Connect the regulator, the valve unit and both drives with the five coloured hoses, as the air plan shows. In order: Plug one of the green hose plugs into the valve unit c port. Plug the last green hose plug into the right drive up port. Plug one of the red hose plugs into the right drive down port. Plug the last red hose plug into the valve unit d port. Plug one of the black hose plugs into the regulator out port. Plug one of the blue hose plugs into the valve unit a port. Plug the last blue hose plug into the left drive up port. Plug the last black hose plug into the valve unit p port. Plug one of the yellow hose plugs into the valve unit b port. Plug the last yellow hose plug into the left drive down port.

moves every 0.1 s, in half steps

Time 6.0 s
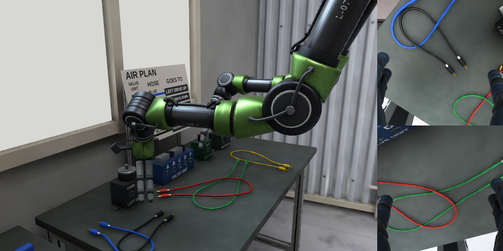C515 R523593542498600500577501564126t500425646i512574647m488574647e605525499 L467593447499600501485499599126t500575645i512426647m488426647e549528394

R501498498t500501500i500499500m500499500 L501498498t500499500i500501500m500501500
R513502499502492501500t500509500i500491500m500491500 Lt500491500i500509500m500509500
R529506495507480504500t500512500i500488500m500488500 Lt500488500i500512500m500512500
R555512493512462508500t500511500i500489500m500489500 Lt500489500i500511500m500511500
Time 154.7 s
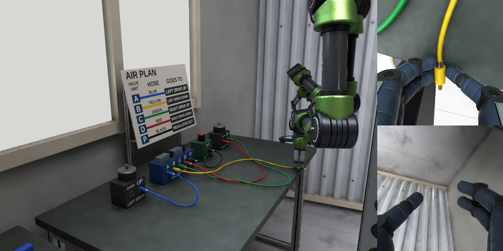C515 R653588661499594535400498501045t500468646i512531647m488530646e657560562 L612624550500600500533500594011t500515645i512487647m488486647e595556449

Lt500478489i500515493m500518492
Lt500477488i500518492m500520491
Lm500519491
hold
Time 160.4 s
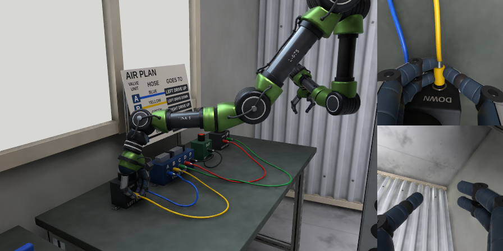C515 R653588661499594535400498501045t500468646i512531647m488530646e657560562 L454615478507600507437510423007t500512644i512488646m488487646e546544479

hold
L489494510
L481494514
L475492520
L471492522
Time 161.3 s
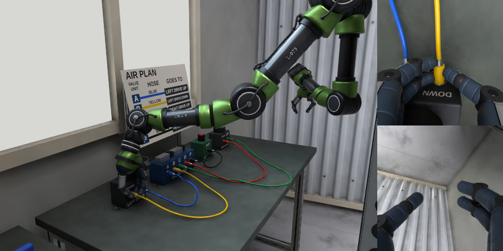C515 R653588661499594535400498501045t500468646i512531647m488530646e657560562 L452615479508599507438510423007t500511643i512488646m488487646e542541480

L482492512501500506500
L491494506
L499496502
L506498499
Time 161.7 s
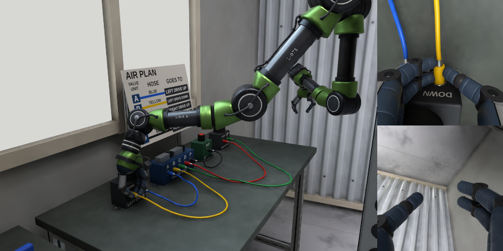C515 R653588661499594535400498501045t500468646i512531647m488530646e657560562 L452615479507600507437510423007t500511644i512488646m488487646e544542480

L507498500
L507500500
L507500500
hold
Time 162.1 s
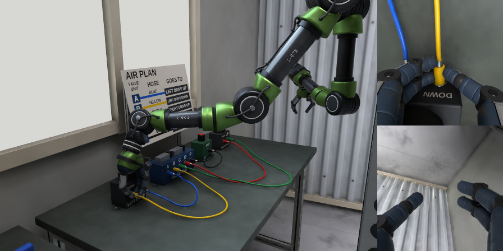C515 R652588661499594535400499501045t500468646i512531647m488530646e657560562 L453615479506600507437509423007t500512644i512488646m488487646e546544480

hold
L504498501
Lt500486493i500512494m500513494
L504498501t500499499i500501498m500502498
Lt500508502i500493500m500494500
Lt500510502i500492501m500492500
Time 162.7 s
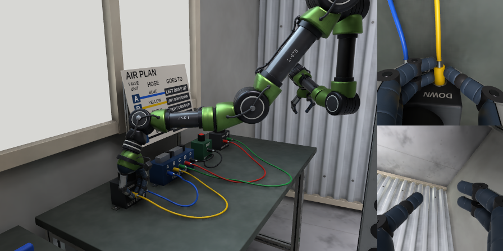C515 R652588661499594535400498501045t500468646i512531647m488530646e657560562 L453615479506600507437509423011t500514644i512486645m488486646e546544480

Lt500510502i500492501m500492501
Lt500504501i500496501m500496501
Li500499500m500499500
Lt500499500m500501500
L502496501
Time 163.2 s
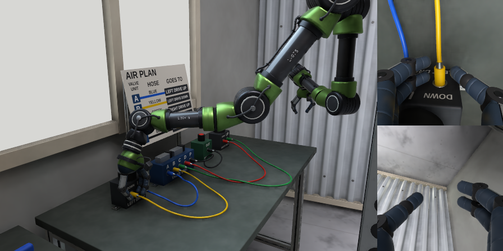C515 R652588661499594535400498501045t500468646i512531647m488530646e657560562 L453615479506600507437509423025t500522646i512479647m488479647e546544480

hold
hold
hold
L502482497
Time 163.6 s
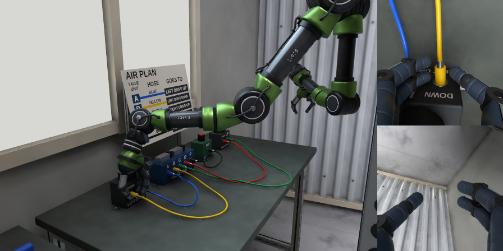C515 R653588661499594535400498501045t500468646i512531647m488530646e657560562 L453615479506600507437509423025t500522646i512480646m488480647e546544480

L504466493501500503500t500504500i500496500m500496500
L519450486498500518500t500510500i500490500m500489500
L536444478494500534500m500490500
L560440467490498548500
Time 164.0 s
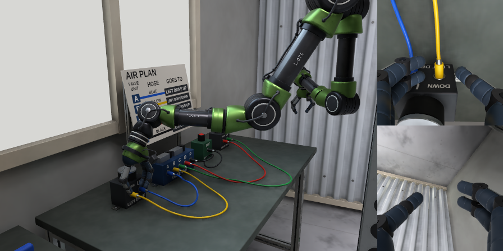C515 R652588661499594535400499501045t500468646i512531647m488530646e657560562 L456607476494600505437500423042t500530646i512471647m488471647e554549479

L575436458488498554500
L588434450489498546500
L591434445491498532500
L584440445494498520500
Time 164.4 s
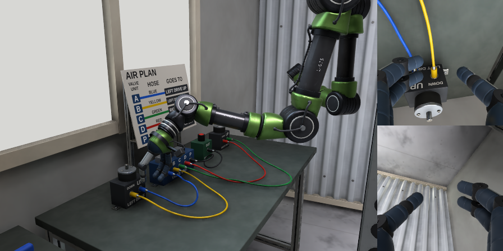C515 R653588661499594535400498501045t500468646i512531647m488530646e657560562 L470595468469595499440479423045t500531646i512470647m488470647e581558476

L573448450494498513500
L557460461495500508500
L543470471496500507500
L526482481
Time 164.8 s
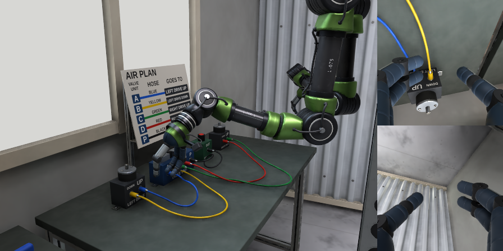C515 R653588661499594535400498501045t500468646i512531647m488530646e657560562 L480589462463593496442474423045t500531646i512470647m488470647e594560475

hold
hold
hold
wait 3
L504500498
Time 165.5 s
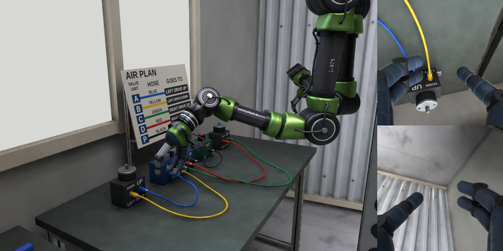C515 R653588661499594535400498501045t500468646i512531647m488530646e657560562 L480588461463593496442474423045t500531646i512470647m488470647e595560475

hold
hold
hold
hold
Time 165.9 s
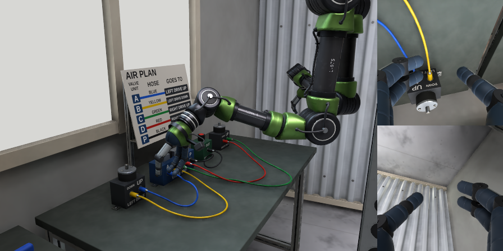C515 R653588661499594535400498501045t500468646i512531647m488530646e657560562 L481588461463593496442474423045t500531646i512470647m488470647e596560475

hold
hold
hold
hold
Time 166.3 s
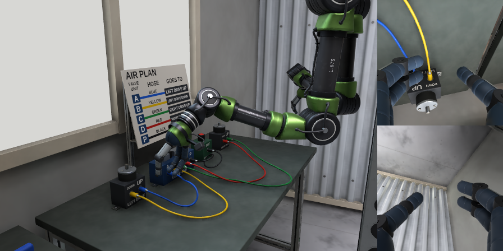C515 R653588661499594535400498501045t500468646i512531647m488530646e657560562 L481588461463593496442474423045t500531646i512470647m488470647e596560475

done
